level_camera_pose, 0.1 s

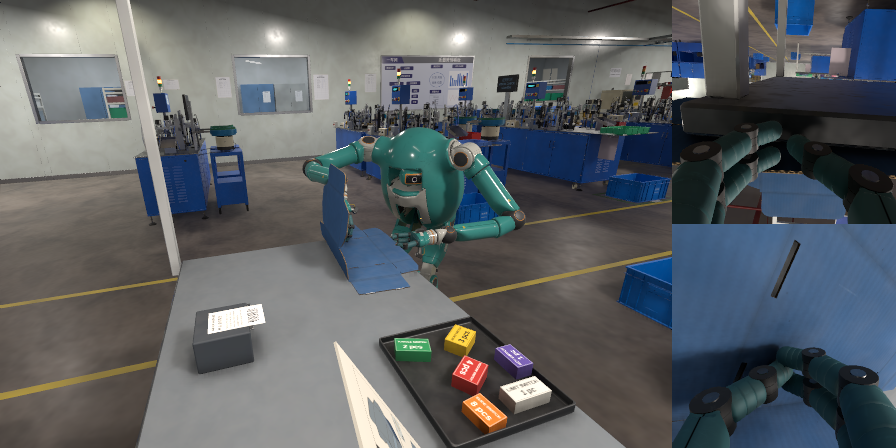R 13 484 1222, 7 85 -52, 64 -44 -63, 0, tips 0 -2 144, 12 3 144, -12 4 145. L 193 516 1233, -97 4 -22, 22 0 -97, 4, tips 0 11 145, 12 -10 146, -12 -10 147. Base. Camera 1304, -1 33 94, 100 3 0
R503621555507585448564456437000t500500500i500500500m500500500 L548629558403504478522500403004t500500500i500500500m500500500 B500500500

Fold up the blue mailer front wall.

R503625556506586450564458436000t500511494i500490497m500493497 L548627558403507478522500403004
